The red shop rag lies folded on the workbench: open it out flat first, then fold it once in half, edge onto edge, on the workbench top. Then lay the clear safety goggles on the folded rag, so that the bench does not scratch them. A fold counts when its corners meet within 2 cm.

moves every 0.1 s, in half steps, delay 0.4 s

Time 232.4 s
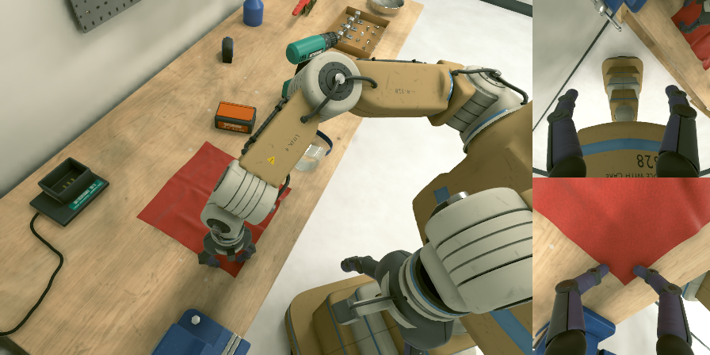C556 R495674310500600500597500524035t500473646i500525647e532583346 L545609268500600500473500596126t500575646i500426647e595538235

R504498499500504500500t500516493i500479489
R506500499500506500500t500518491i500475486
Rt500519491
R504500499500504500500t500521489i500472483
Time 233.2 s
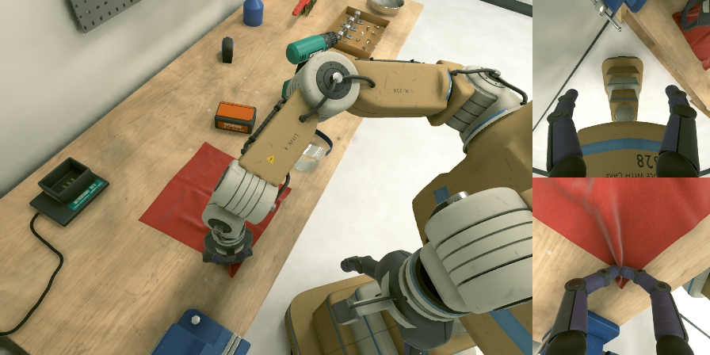C556 R496675310500600500599500517000t500490642i500505641e531583347 L545609268500600500473500596126t500575646i500426647e595538235

hold
Rt500526484i500466475
hold
hold
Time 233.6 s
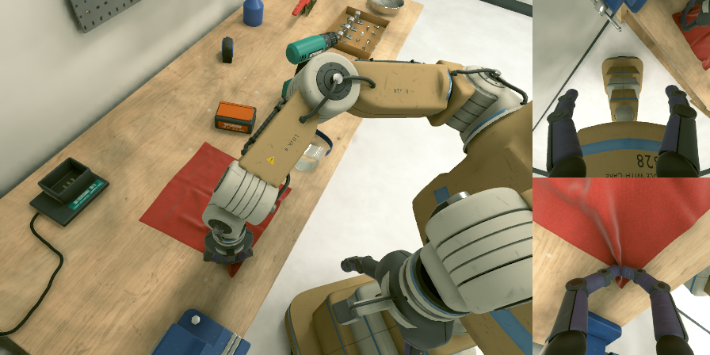C556 R496675310500600500599500513000t500491643i500505641e531584346 L545609268500600500473500596126t500575646i500426647e595538235

hold
hold
hold
R504502499500500500500
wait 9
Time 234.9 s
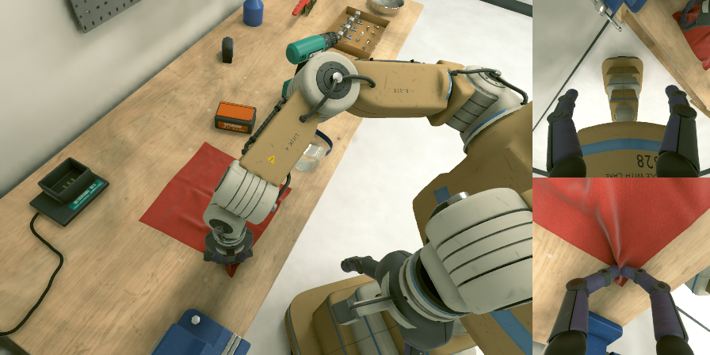C556 R496675310500600500599500513000t500491643i500505642e531584347 L545609268500600500473500596126t500575646i500426647e595538235

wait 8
R505494503500502500500
R507488507500506500500t500521488i500471482
R510478515500512500500t500516492i500478488
R513470520500516500500t500513494i500482491
R515466524500520500500t500512495i500484493
R516466526500522498500t500510496i500486494
R516468530500526498500i500488495
